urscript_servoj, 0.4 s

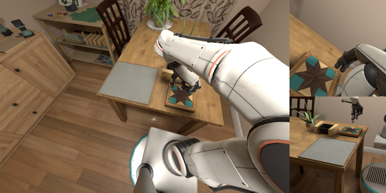R joints -30 -8 120 -66 107 92, 420 60 184, 0 0 -100, 2 -100 0, 87, tips 21 12 177, 34 120 178, 9 120 178, -14 57 94, -30 56 85. Torso joints 377. Base. Camera 6 175 668, 50 14 -85, 27 -96 0
servoj([-0.5197, -0.1344, 2.0892, -1.1504, 1.8641, 1.5997])
rq_move(93)
set_thumb([0.021, 0.012, 0.177])
set_index([0.034, 0.120, 0.178])
set_middle([0.009, 0.120, 0.178])
set_ring([-0.014, 0.057, 0.094])
set_little([-0.030, 0.056, 0.085])
set_torso([0.377])
set_base([0.000, 0.000, 0.0000])

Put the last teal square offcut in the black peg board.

halt
